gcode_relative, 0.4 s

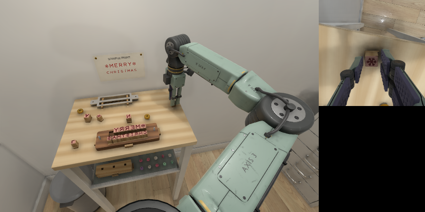R 729 -176 41, 0 0 -100, -98 -19 0, 30. Base. Camera 237 -16 475, 72 -14 -68, -19 -98 0

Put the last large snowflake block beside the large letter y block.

G91 G1 X0.2 Y-0.3 Z-3.6
